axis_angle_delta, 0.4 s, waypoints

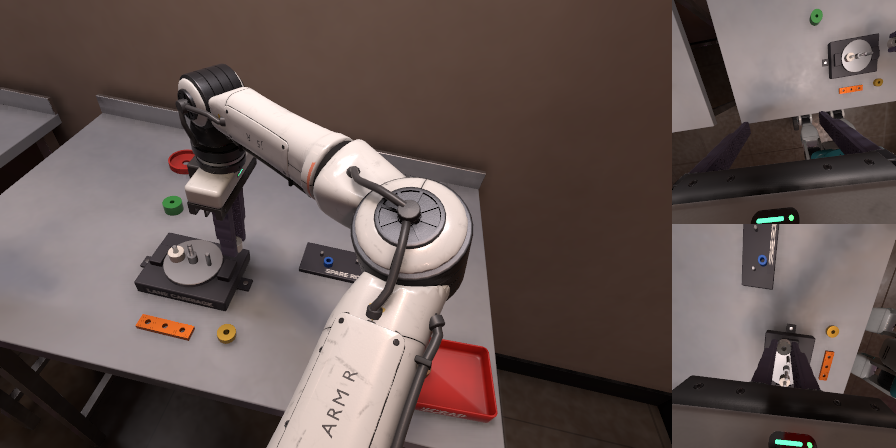R 512 -64 978, 0 0 -100, -100 0 0, 25. L 381 269 1147, 0 0 -100, 0 -100 0, 128. Base. Camera 126 -269 1470, 69 7 -72, 21 -97 10

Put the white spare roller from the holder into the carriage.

right position: -1.4 4.2 -0.6; rotation: 0.99 0.11 0.06 0.3; gripper: 1.6
left position: 0.0 0.0 0.0; rotation: -0.95 0.23 0.19 0.1
base: 0.0 0.0 0.0
